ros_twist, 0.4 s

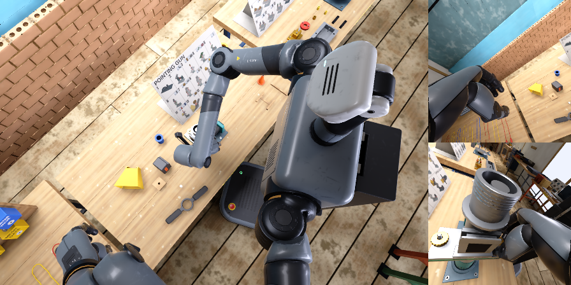R 348 -51 183, 11 -14 -98, -77 -64 0, 18, tips 17 30 123, 25 65 125, 6 65 124, -13 40 59. L 472 367 659, 0 0 -100, -94 34 0, 32, tips 17 -23 124, 26 -71 125, 6 -71 124, -13 -40 66. Base. Camera 229 252 1302, 8 -28 -96, -96 -28 0

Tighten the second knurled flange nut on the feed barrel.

right_twist: {linear: {x: -0.001, y: -0.002, z: 0.002}, angular: {x: -0.01, y: -0.01, z: 1.92}}
right_gripper: {position: 0.020}
right_thumb: {thumb_x: 0.000, thumb_y: -0.004, thumb_z: 0.001}
right_index: {index_x: 0.000, index_y: -0.004, index_z: 0.000}
right_middle: {middle_x: 0.000, middle_y: -0.001, middle_z: 0.003}
right_ring: {ring_x: 0.000, ring_y: 0.000, ring_z: 0.017}
left_twist: {linear: {x: 0.000, y: 0.000, z: 0.000}, angular: {x: 0.00, y: 0.00, z: 0.00}}
left_gripper: {position: 0.031}
left_thumb: {thumb_x: 0.000, thumb_y: 0.000, thumb_z: 0.000}
left_index: {index_x: 0.000, index_y: 0.000, index_z: 0.000}
left_middle: {middle_x: 0.000, middle_y: 0.000, middle_z: 0.000}
left_ring: {ring_x: 0.000, ring_y: 0.000, ring_z: 0.000}
cmd_vel: {linear: {x: 0.000, y: 0.000}, angular: {z: 0.000}}
